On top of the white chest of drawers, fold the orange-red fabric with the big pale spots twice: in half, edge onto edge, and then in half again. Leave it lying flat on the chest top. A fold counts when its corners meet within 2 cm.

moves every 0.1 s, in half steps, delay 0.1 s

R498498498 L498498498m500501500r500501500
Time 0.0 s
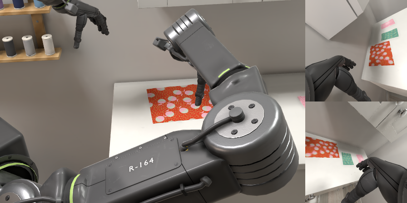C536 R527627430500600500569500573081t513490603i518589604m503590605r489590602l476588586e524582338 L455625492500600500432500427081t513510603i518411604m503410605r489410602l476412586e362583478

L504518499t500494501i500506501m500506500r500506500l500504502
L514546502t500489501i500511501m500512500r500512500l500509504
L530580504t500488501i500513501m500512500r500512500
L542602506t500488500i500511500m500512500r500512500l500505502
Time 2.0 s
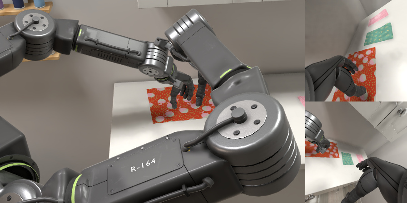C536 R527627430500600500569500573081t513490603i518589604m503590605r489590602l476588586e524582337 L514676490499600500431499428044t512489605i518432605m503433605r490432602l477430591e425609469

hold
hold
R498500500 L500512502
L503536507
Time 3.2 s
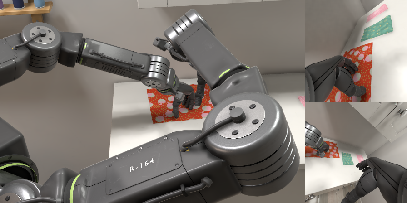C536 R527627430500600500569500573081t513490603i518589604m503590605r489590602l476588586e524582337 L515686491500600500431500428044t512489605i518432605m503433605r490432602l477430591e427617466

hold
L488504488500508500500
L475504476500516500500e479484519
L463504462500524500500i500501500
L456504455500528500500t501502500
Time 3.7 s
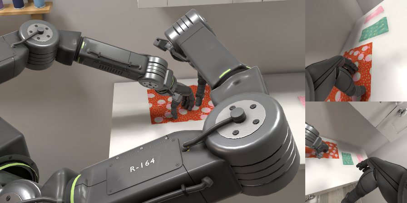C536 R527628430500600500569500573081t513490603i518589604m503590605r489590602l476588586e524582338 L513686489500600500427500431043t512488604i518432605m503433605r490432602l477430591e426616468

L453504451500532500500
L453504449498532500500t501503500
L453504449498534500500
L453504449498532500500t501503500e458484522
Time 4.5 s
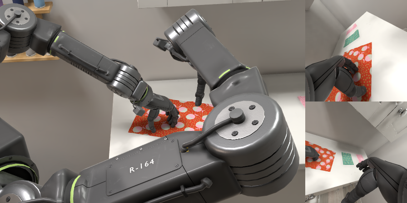C536 R527627430500600500569500573081t513490603i518589604m503590605r489590602l476588586e524582338 L499686472500600501407500462044t513489604i517432605m503433605r490432602l477430591e411609477

L453504449498534502500
L453504449498532500500e472488510
L458504455500528500500e479488507
L465504462500524500500e483490506
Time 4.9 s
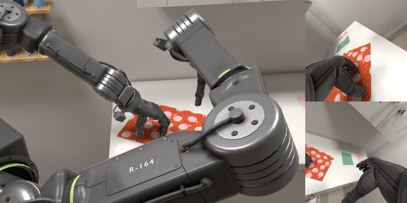C536 R527627430500600500569500573081t513490603i518589604m503590605r489590602l476588586e524582338 L491686464500600500402500481044t512490605i517433605m503433605r490432602l477430591e405607480

L477504476e489500504
Lt501501500
hold
hold
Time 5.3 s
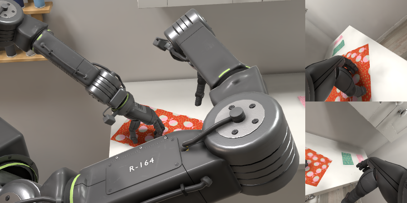C536 R527627430500600500569500573081t513490603i518589604m503590605r489590602l476588586e524582338 L488686460500600501401500489045t512490605i517433605m503433605r490432602l477430591e403606480

R495514509500498500500t500502501i500498501m500497500r500497500l500498501 L496484499
R491530521500494500500t500508501i500492501m500492500r500492500l500494503 L496464499
R487550532500490500500t500511501i500488501m500488500r500488500l500492504 L498454502500490500500t501500500
R484560538500488500500t500512500i500488500m500488500r500488500 L495458503500480500500t500499500
R482566540500488500500t500511500i500489500m500488500r500488500l501494503 L493466507500468500500
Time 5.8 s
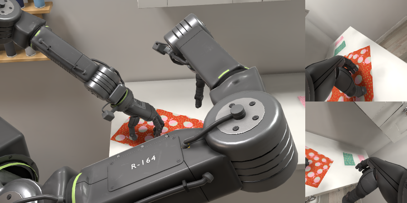C536 R526632433500600500567500575071t513497605i518580606m503582605r490582602l476582589e525584340 L488682460500600500401500488045t513490605i517433605m503433605r490432602l477430591e402603481

R482568540502488500500t500505500i500501500m500496500r500494500l501493502 L490470515500462500500
R482566542502488498500t500513500i500494500m500496500r500494500l500491502 L486474524500458500500
R482566542502486498500t500503500i500498500r500498500l500498501 L481480530500456500500e492492501
R482566542500486500500t500503500i500497500m500495500r500497500l499499499 L481486534500456500500e494496501
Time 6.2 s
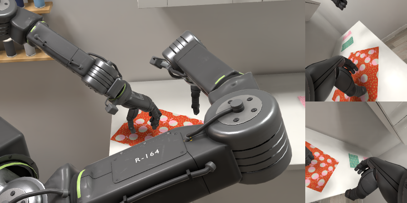C536 R523645441500600500560500580048t513511605i518571606m503572605r490570602l477570593e526589350 L486676463500600500406500465044t513490605i518433605m503433605r490432602l477430591e399601481

R482568542500486500500t500505500i500498500m500498500l500500499 L479492533500456500500e498496500
R484568540502488500500t501522496i500489499m500495499l500499499 L481496534500456500500
R484568540502488500500t500502500i500499500m500499500l499502498 L481500534502456500500
R482568540502488500500t500492500i500501500l499502498 L481502534502456500500
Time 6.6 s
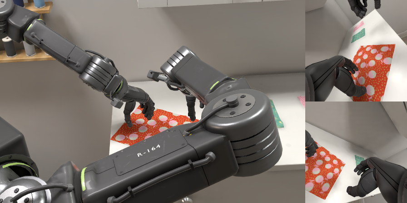C536 R521655448500600499554501584036t513519604i518567605m503568605r490568602l478567594e526593356 L483675469500600500417500444044t513490605i518433605m503433605r490432602l477430591e398601481

R482568540502486498500l500498499 L479504533502456500500
R484568538502488498500l500501499e489536547 L479504533500456500500
R485568536502488498500 L481504534500458500500
R487560532500490500500 L483504530500462500500
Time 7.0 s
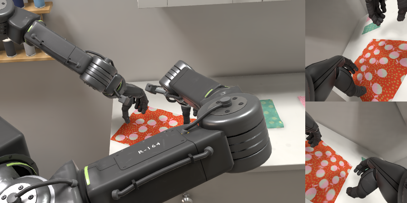C536 R518667455500600500548500588043t513512604i518568606m503567605r490568602l477568592e525600364 L480676475500600500435500424044t513490605i518433605m503433605r490432602l477430591e398602481

R488550525500490500500 L486504524502470500500e510504498
R494530515 L492504513502480500500e510502498
L495502505e509498497
hold
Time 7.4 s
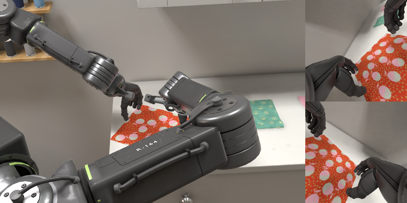C536 R516676460500600499542501591044t513511604i518568606m503568605r490568602l477570591e523605370 L478677480500600500450500413044t513490605i518433605m503433605r490432602l477430591e399603481

hold
R498498498 L498498498
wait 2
R498498498 L498498498
hold
R497496495 L498496498
hold
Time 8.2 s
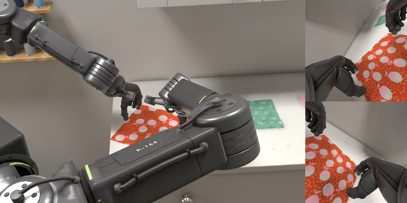C536 R516677460500600500542500591044t513511604i518568606m503568605r490568602l477570591e523605370 L478677480500600500451500413044t513490605i518433605m503433605r490432602l477430591e400603481

R498498498 L498498498
hold
hold
R500520498 L500520498
R500540498 L501540496
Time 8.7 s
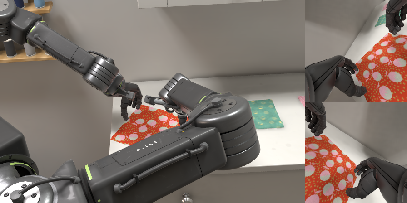C536 R516676460500600500542500591044t513511604i518568606m503568605r490568602l477570591e523605370 L478676480500600500451500413044t513490605i518433605m503433605r490432602l477430591e399603481

R500550498 L501550496
R498544500 L500544498
R498532500 L498532498
R496522497 L498522498
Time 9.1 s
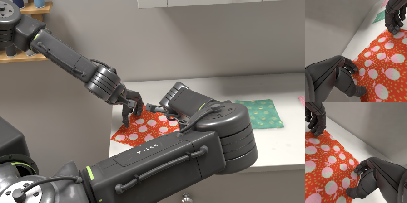C536 R517684460500600500542500591044t513511604i518568606m503568605r490568602l477570591e522610371 L478684479500600500451500413044t513490605i518433605m503433605r490432602l477430591e401608481

R498512498
hold
hold
L500502500
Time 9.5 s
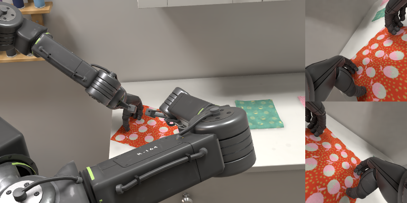C536 R516686460500600500542500591044t513511604i518568605m503568605r490568602l477570591e522611371 L478686479500600500451500413044t513489605i518433605m503433605r490432602l477430591e402609481

Lt500499500
Rt500503500i500497500m500497500r500497500l500496500 Lt500497500i500503500m500502500r500503500l500504500
Rt500506500i500495500m500495500r500495500l500494500 L498502500500500500500t500495500i500505500m500504500r500505500l500506500
Ri500495500r500495500l500494500 Lm500504500r500505500l500506500
Rt500505500i500495500m500495500r500495500l500494500 Lt500495500i500505500m500504500r500505500l500506500
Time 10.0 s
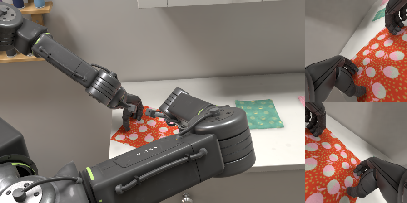C536 R516686460500600500542500591037t513514604i518565605m503564605r490564602l477565591e522611371 L478686479500600500451500413040t513488605i517436605m503436605r490435602l477435591e402609481

Rt500504500i500495500m500495500r500495500l500494500 Lt500495500i500505500m500504500r500505500l500506500
Ri500494500m500495500r500495500l500494500 Li500505500m500504500r500505500l500505500
Rt500503500i500494500m500495500r500495500l500495500 Lt500495500i500505500m500504500r500505500l500505500
Rt500504500i500494500m500495500r500495500l500495500 Lt500495500i500505500m500504501r500505500l500505500
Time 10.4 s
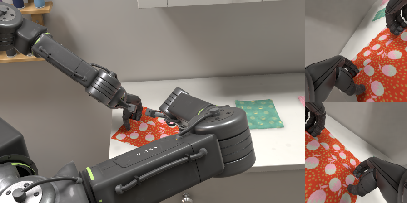C536 R516686460500600500542500591027t513519604i518559605m503558605r490558602l477558591e522611371 L478686479500600500451500413031t513485605i517442605m503440605r490442602l477442591e402609481

Ri500494500m500495500r500495500l500495500 Lt500494500i500505500m500504501r500505500l500505500
Rt500504500i500494500m500495500r500495500l500495500 Lt500494500i500505500m500505500r500505500l500505500
Rt500504500i500494500m500495500r500494500l500496500 Lt500494500i500505500m500505500r500505500l500505500
Rt500504500i500494500m500495500r500494500l500496500 Lt500494500i500505500m500505500r500505500l500505500
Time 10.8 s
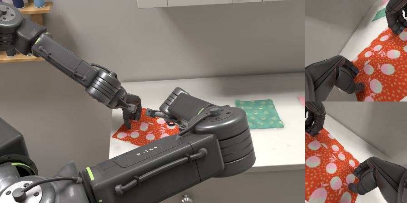C536 R516686460500600500542500591017t513523604i518552606m503552605r490552602l477552591e522611371 L478686479500600500451500413021t512480605i517448605m503446605r490448602l477448592e402609481

Rt500504500i500494500m500495500r500494500l500496500 Lt500493500i500505500m500505500r500505500l500505500
Rt500505500i500494500m500495500r500494500l500495500 Lt500493500i500505500m500505500r500506500l500505500
Rt500505500i500494500m500495500r500494500l500495500 Lt500493500i500506500m500505500r500506500l500505500
Rt500505500i500494499m500495500r500494500l500495500 Lt501492500i500506500m500505500r500506500l500505500
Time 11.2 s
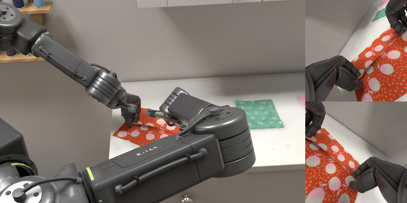C536 R516686460500600500542500591005t513528604i518545606m503546605r490544603l476546592e522611371 L478686479500600500451500413009t512474605i517454606m503452606r490455603l476454592e402609481

Rt500505500i500494498m500495500r500495499l500495500 Lt501492499i500506499m500506500r500506500l501505500
Rt500505500m500495500l501496500 Lt501491499i500506498m500506500
Rt500506500m500496500 Lt500495498m500506499
Rt500506498i499497499m500499499r500499500 Lt500491498m500502499l500501500
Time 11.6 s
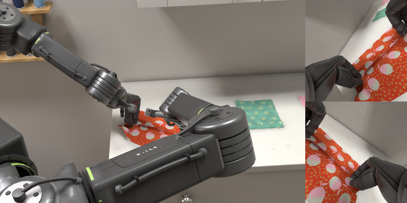C536 R516686460500600500542500591000t513531605i518542605m503540606r489539602l477541592e522611371 L478686479500600500451500413000t513471606i518459605m503457606r489461603l477460592e402609481

Rt501512496i499493498m500497498 L498506498t501485495i499506498m500503498
Rt501518493i499490496m501495497 Lt501479493i499508497m500504497
R500502498t502518493i499490496 L498502498t501479492i499509496m501505497
R500490498 L498492500
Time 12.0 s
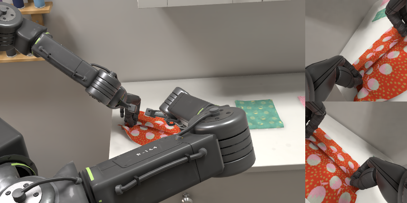C536 R516686460500600500542500591000t513531605i518541605m504540605r489538602l477540592e522611371 L478686479500600500451500413000t513469606i518460605m503457606r490461603l477460592e402609481

R498474498t501519493 L498476500m501505498e498484500
R498448498 L498448498e494466499
R497428495 L497426495e490456499
R496418489498500500500 L496418489498500502500e486454498
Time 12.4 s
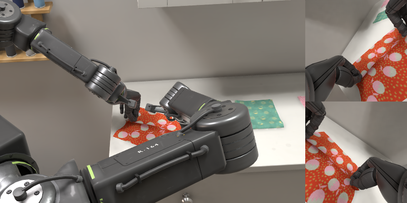C536 R517681460500600500542500591000t513532605i518541605m504540606r489538602l477540592e523609371 L478681479500600500451500413000t512463604i519460605m504459605r490461603l477460592e401606481

R491420480496500501500 L493422481495500503500e486460498
R485436463493500505500 L485438463491500505500e491458495
R480456446489500506500 L480456446489500504500i498507497r500496500l500496500e499452490
R474474433489500506500 L474474433491500505500e508450485
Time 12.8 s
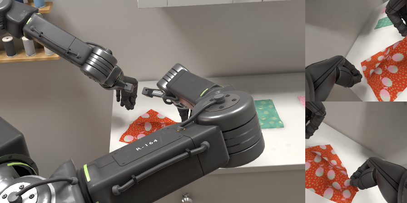C536 R515669456499600498542503591000t513532605i518541605m504540606r489538602l477540592e523601367 L477669476499600497452497413000t512463604i519460605m504459605r490461603l477460592e398599481

R472488427491500505500 L472488427491500505500i498507497e515450482
R472500427491500503500 L472500427493500505500t502494498i499503499m500501499e516462484
R474508433493500503500 L474508433493500505500t501497499i500501500m499500500
R481508453 L481508453t501497499
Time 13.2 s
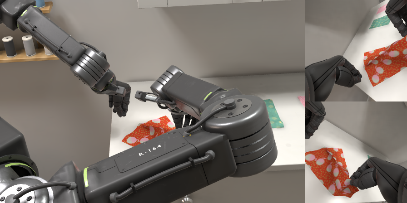C536 R510667444496600493542508590000t513532605i518541605m504540606r489538602l477540592e526597359 L472667464496600493452492413000t512464604i518458606m504459605r490458603l477456592e400590478

Lt500497499
Lt500498499
Li499501500
hold
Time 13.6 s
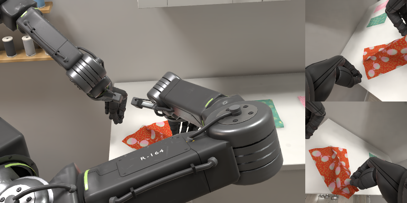C536 R509668440495600491542510590000t513532605i518541605m504540606r489538602l477540592e527597355 L470668459495599491452490413000t512465604i519458605m503459605r489458603l477456592e401589477

R498500498498498500500 Lt501496499i500502500m501501500
Li500502499
L502500500
R498500500500500500500 L515502508500510498500t501501500i500496501m500496500r500496500l499495501
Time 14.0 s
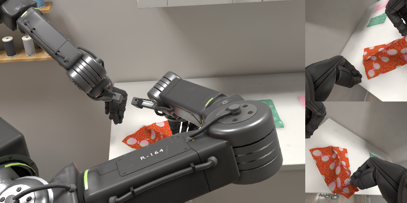C536 R509668440496599491542511590000t513532605i518541605m504540606r489538602l477540592e527597355 L470668459495599491452490413000t512465604i518459605m504459605r489458603l477456592e401589477

L532506515503522496500t500510500i501487502m500489501r500487501l499488501
L549512525507534495500t500516500i501480502m500485501r500484500l500483500
L560518529507542493500t500515500i500483501m500485500r500489499
R498498498 L564526532509546493500i499487499m500490499r500492499l501492499e518524501
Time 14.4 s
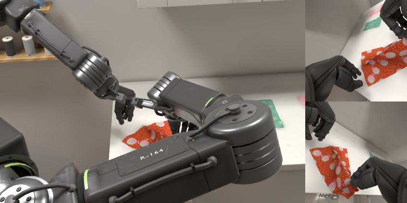C536 R509668440495599491542511590000t513532605i518541605m504540606r489538602l477540592e527597356 L476669462496600494441492420018t512477605i519446608m504447606r489444603l476442593e402591478

L562532531509546491500i499495498e518526501
L549536525507540493500t501501500i499499498
L536536519507532493500t501500500
L521524511505520495500
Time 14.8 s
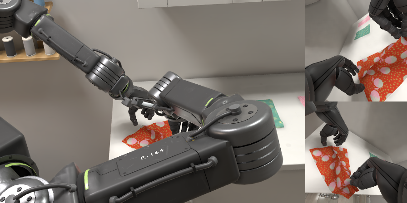C536 R509668440495599491542510590000t513532605i518541605m504540606r489538602l477540592e527597355 L487675467498600499422497437031t512483604i518439605m504440605r489439602l477437592e405595478

hold
L502502500500504498500
hold
hold
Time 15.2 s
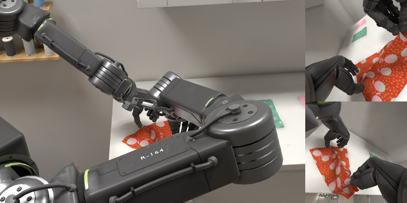C536 R509668440495599491542510590000t513532605i518541605m504540606r489538602l477540592e527597355 L489677469500600500418500443031t513482604i517439605m504439605r489439602l477437592e406598478

hold
L498516500
L498532500
L498544500
L498542500
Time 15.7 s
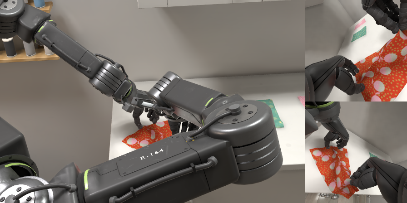C536 R509668440495599491542510590000t513532605i518541605m504540606r489538602l477540592e527597355 L489679469500600500418500443031t513482604i517439605m504439605r489439602l477437592e406599478

L498534498
L498524498
L498514498
hold
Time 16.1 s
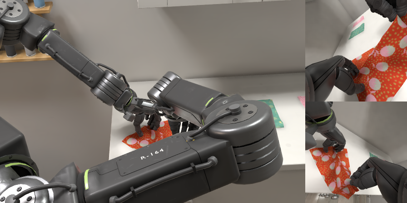C536 R509668440495599491542511590000t513532605i518541605m504540606r489538602l477540592e527597355 L489686469500600500418500443031t513482604i517439605m504440605r489439602l477437592e408604478

hold
hold
Li501500501
Lt500495500i500504500m500504500r500505500l500505500
hold
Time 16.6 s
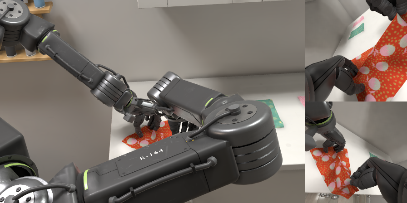C536 R509668440495599491542510590000t513532605i518541605m504540606r489538602l477540592e527597356 L489686469500600500418500443029t513482604i518440605m504440605r489440602l477438592e408605478

Li500505500m500504500r500505500l500505500
Lt500496500i500504500m500504500r500505500l500505500
Lt500496500i500504500m500504500r500505500l500505500
Lt500496500i500504500m500504500r500505500l500505500
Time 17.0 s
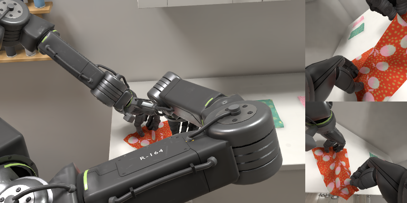C536 R509668440495599491542510590000t513532605i518541605m504540606r489538602l477540592e527597356 L489686469500600500418500443020t512478604i517445605m504445605r489446602l476445592e408605478

Lt500496500i500504500m500504500r500505500l500506500
Lt500495500i500504500m500504500r500505500l500506500
Lt500495500i500504500m500504500r500505500l501506500
Lt500494500i500504500m500505500r500505500l501506500
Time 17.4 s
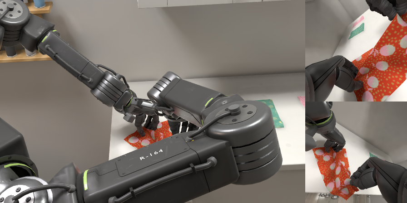C536 R509668440495599491542510590000t513532605i518541605m504540606r489538602l477540592e527597356 L489686469500600500418500443012t512475605i517450605m504450605r489452602l476452592e408604478

Lt501494500i500504500m500505500r500505500l500506500
Lt501493500i500505500m500505500r500506500l500506500
Lt501493499i500505500m500505500r500506500
Lt500492499i500505500m500505500
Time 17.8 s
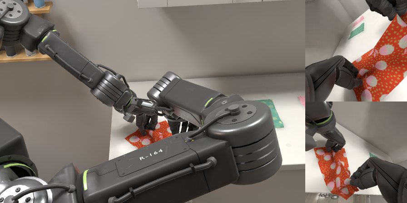C536 R508668440495599491542510590000t513532605i518541605m504540606r489538602l477540592e527597356 L489686469500600500418500443002t512470605i518455606m504457605r489460603l476460592e408604478

Lt500492499i500506499m500505500
Lt501497499i500507498
Lt501489497m500503499
Lt502483495i499509497m500504498
Lt502478492i498510496m500505497
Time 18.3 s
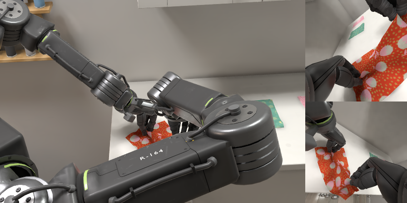C536 R509668440495599491542510590000t513532605i518541605m504540606r489538602l477540592e527597356 L489686469500600500418500443000t512470606i518458606m503460606r489462602l477460592e408604478

hold
L496498499t502478492
L496486501e500486498
L491466503500498500500
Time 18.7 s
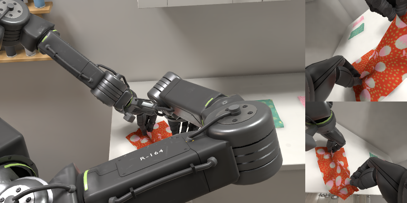C536 R509668440495599491542511590000t513532605i518541605m504540606r489538602l477540592e527597356 L489686469500600500418500443000t511469606i516457606m502459606r489462602l477460592e407604478

L487446506500494500500
L475434504498488502500
L465432505495480503500
L456440497495472505500e474460500
